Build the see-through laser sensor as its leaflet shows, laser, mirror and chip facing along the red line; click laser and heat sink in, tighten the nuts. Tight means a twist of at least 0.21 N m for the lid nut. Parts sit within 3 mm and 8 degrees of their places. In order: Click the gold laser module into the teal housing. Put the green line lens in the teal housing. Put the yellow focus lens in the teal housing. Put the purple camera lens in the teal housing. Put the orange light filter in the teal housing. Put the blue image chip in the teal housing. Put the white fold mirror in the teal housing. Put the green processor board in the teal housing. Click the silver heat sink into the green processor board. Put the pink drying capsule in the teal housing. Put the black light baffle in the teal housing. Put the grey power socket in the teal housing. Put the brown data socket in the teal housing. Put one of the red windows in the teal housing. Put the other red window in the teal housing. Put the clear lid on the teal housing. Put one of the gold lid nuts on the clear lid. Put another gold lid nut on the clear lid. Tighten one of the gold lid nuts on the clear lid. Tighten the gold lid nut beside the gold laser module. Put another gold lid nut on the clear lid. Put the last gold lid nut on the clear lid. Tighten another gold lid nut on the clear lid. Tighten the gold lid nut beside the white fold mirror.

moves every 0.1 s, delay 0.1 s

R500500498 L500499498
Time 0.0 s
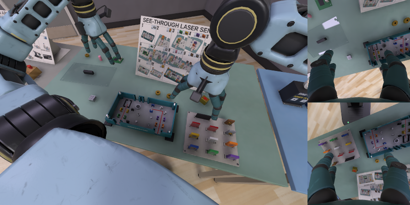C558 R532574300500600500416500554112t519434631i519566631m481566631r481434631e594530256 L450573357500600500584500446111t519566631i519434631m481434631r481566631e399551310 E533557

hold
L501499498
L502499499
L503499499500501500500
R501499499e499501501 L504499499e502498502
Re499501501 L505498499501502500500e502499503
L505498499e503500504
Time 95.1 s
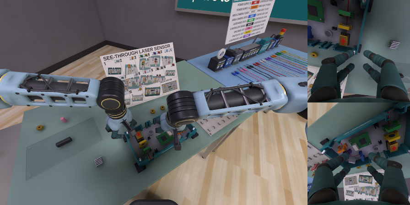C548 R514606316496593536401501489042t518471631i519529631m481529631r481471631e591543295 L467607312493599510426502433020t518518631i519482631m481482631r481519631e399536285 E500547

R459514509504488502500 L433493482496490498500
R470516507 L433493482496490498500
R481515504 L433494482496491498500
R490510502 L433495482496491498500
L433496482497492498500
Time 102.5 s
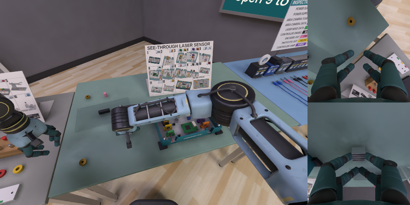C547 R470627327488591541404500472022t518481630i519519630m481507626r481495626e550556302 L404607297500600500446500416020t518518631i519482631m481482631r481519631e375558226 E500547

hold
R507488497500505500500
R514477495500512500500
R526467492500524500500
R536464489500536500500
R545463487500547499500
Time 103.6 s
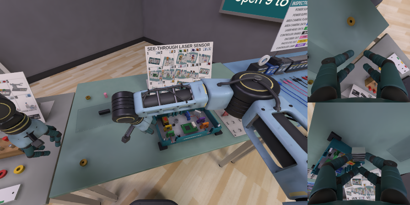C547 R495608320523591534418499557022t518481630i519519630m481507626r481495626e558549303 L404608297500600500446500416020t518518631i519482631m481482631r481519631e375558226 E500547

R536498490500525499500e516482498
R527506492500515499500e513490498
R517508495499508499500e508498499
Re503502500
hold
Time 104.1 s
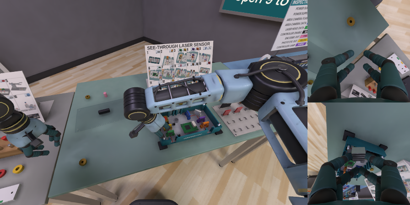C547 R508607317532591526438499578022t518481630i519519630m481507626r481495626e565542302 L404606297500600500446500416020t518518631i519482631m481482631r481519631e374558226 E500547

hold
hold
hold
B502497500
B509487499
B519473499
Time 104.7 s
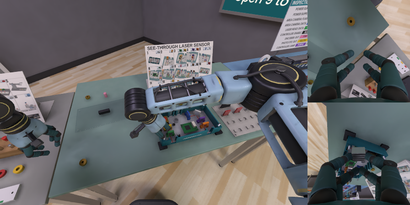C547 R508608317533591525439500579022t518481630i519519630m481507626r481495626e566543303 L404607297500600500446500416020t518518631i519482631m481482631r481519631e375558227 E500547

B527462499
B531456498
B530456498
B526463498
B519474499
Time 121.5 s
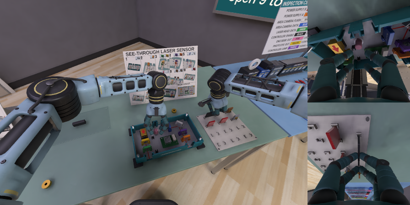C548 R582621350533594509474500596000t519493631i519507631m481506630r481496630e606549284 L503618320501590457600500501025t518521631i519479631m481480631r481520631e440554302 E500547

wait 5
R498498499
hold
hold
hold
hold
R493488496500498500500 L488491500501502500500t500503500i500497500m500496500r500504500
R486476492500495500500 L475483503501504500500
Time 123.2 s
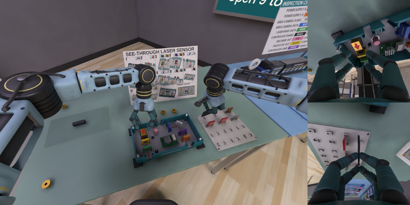C548 R570611345531594516455500590000t519493631i519507631m481506630r481496630e607545283 L487612323496593463599499487031t518524631i519476631m481476631r481524631e426549301 E500547

R438489469500461500500 L426496511510531497500
R437492469499459500500 L426498511510532496500
R437494469499458500500 L426499511510533495500
R436497469499457500500 L425501511509533494500
R437499469500457500500e479496515 L425502511509533494500e452502461
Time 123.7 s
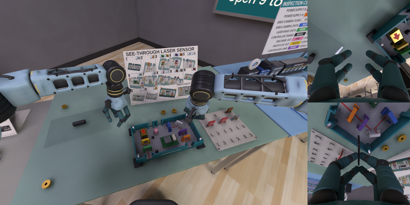C548 R545606333519594529416500554000t519493631i519507631m481506630r481496630e603542286 L457611328489597480585499447031t518524631i519476631m481476631r481524631e404545291 E500547

R437501469500458501500e476497517 L426504511508532493500e457503457
R437503470500460501500e472498518 L426505511507530493500e462505457
R438507470499463501500e468502519 L427509510506528493500e468508461
R440511471499467501500e464505520 L429512511505525493500e476509464
R447516475499473501500e464509518 L437516510504521494500
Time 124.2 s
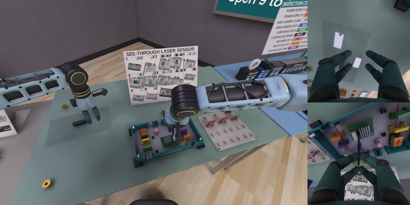C547 R519607321500594535400501499000t519493631i519507631m481506630r481496630e593541293 L427612334494600495553499415031t518524631i519476631m481476631r481524631e386547274 E500547

R457520479500480501500e468510515 L447520508503516496500
R470524485500488502500 L463523505502510498500
R482524489 L476524503
R491518494 L489517501
L496509500
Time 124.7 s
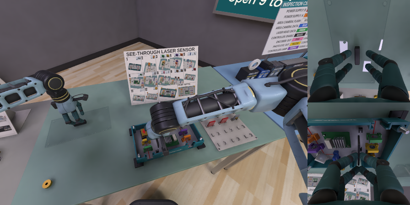C547 R502615314491594533404500473000t519493631i519507631m481506630r481496630e582545299 L407621337500600500534500406031t518524631i519476631m481476631r481524631e382550266 E500547

R499503498500499501500
hold
hold
hold
hold
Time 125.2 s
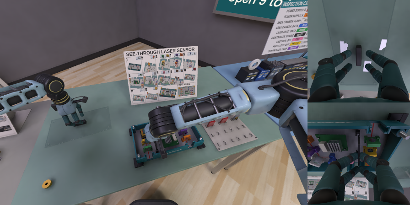C547 R501618313489594533404499472000t519493631i519507631m481506630r481496630e581546300 L405624338500600500534500406031t518524631i519476631m481476631r481524631e382551267 E500547

hold
R502500500 L503499499
R503500500
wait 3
R501501499500500501500
R501503499500499502500
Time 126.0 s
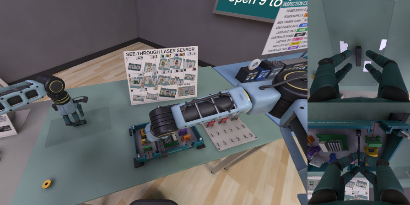C548 R501618313489594533404499472000t519493631i519507631m481506630r481496630e581546299 L406624338500600500534500406031t518524631i519476631m481476631r481524631e382551267 E500547

R501506499
R501508499
R501507499
hold
hold
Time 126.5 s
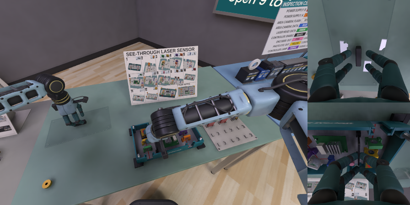C548 R501620313488594533404498471000t519493631i519507631m481506630r481496630e582548299 L406624338500600500534500406031t518524631i519476631m481476631r481524631e382551267 E500547

hold
R501503499
R501507499
R501508499
R501507499t500511495i500482491m500486493r500514493
R501503498t500504499i500494498m500495498r500505498
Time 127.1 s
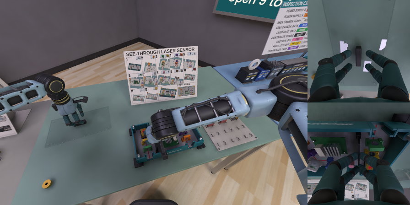C548 R501622313487594533404497471000t519493631i519507631m481506630r481496630e582549299 L406624338500600500534500406031t518524631i519476631m481476631r481524631e382551267 E500547

Rt500499500i500501500m500501500r500499500
Rt500497500i500503500m500503500r500497500
R501497499t500495499i500505499m500505499r500495499
R501487499t500494500i500506499m500504500r500494500
R503477500t500495500m500505500r500493500
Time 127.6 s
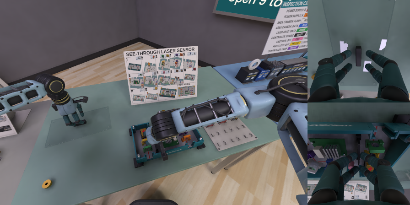C548 R501623313487594533404497471005t519490631i519511632m481509630r481492630e581550299 L406624338500600500534500406031t518524631i519476631m481476631r481524631e382551267 E500547

R511472502501501499500t500495500i500505500m500506501r500493501
R522472505501504498500t500497500i500503500
R537478509501509497500e528484487
R550483514501515498500r500498500
R559489516501521499500
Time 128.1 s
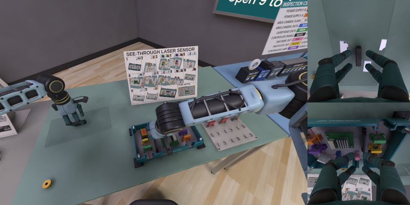C547 R507613315490593534403499474017t519483631i519517631m481516631r481484631e587544297 L406624338500600500534500406031t518524631i519476631m481476631r481524631e382551267 E500547

R564492517501525500500 L501498499
R566494518501528500500
R567496518501530499500e536500472
R567497518501533499500e531500473
R567498518502534499500e526500474
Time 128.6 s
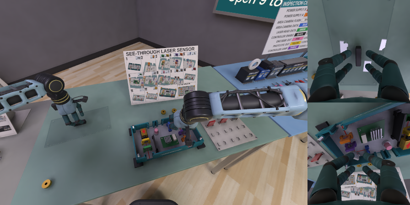C547 R532609322502593537400499507018t519483631i519517631m481517631r481483631e604543286 L406623338500600500534500406031t518524631i519476631m481476631r481524631e381551267 E500547

R567498518502535499500
R567499518502536498500
R567500519501536498500
R567500519501536498500
R567501519501535498500
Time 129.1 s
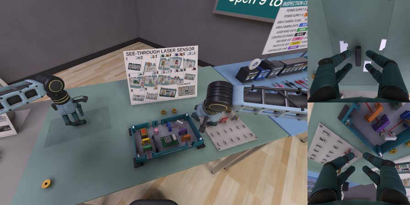C547 R559609330520592533415500553018t519483631i519517631m481517631r481483631e614544276 L406623338500600500534500406031t518524631i519476631m481476631r481524631e381551267 E500547

R567501519502534498500
R567503519501532498500e507502490
R567503519501530498500e504501494
R566504519501528498500e502501497
R564506518501525498500e501503499
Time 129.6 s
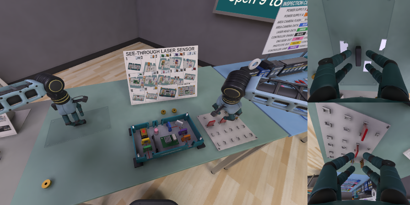C547 R586609338534592521448500585018t519483631i519517631m481517631r481483631e618545270 L406623338500600500534500406031t518524631i519476631m481476631r481524631e381551267 E500547

R558508516501520498500e500505501
R551510513501514498500e499503502
R539513510501508499500e499503502
R528515506501504499500e499504502
R517512503e499506503
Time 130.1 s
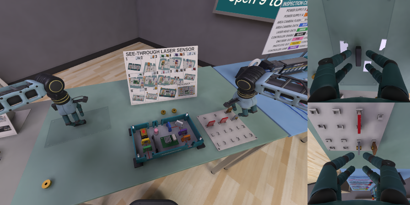C548 R609613345540591511473500596018t519483631i519517631m481517631r481483631e618547270 L406623337500600500534500406031t518524631i519476631m481476631r481524631e381551266 E500547

Re499502502
hold
hold
hold
hold
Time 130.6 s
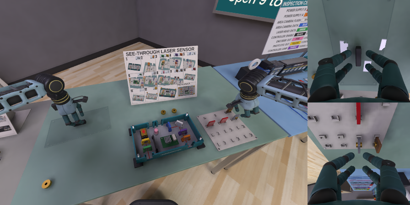C548 R613616346541591511474500596018t519483631i519517631m481517631r481483631e618548270 L406623337500600500534500406031t518524631i519476631m481476631r481524631e381551267 E500547

hold
hold
R499499499
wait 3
R500507499
R500513499t500505500i500495500m500495500r500504500
R500517499500499500500
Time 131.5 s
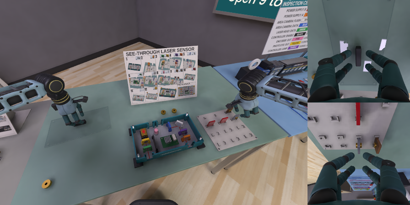C548 R613617346541591511474500596018t519483631i519517631m481517631r481483631e618548270 L406623337500600500534500406031t518524631i519476631m481476631r481524631e381551267 E500547

R500514499t500505500i500495500m500495500r500504500
R499509499t500505500i500495500m500495500r500505500
Rt500505500i500495500m500495500
Rt500505500i500495500m500495500r500505500
R500500499t499500500i500499500m500495500r500505500
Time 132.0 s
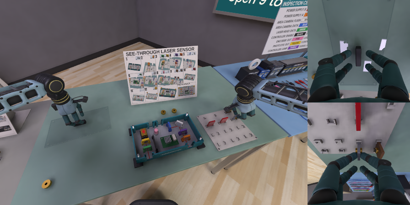C548 R613622346541591511473500596003t519491631i519510632m481509631r481490631e618549271 L406623337500600500534500406031t518524631i519476631m481476631r481524631e381551267 E500547

Ri500500499m500496500r500505500
Rt500503499i500496498m500499499r500501499
Rt500508497i500489496m500492496r500508496
R500499499t500513494i500481491m500484491r500515491
R500496499t500515493i500477489m500480489r500519490
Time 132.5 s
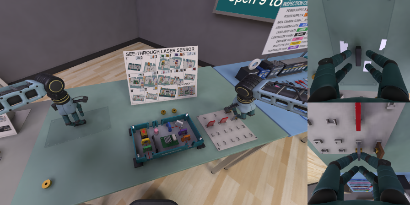C548 R613622346541591511473500596001t518492631i519510631m481506631r481493630e618549271 L406623337500600500534500406031t518524631i519476631m481476631r481524631e381551267 E500547

R500492499r500518490
hold
hold
Ri500478488
hold
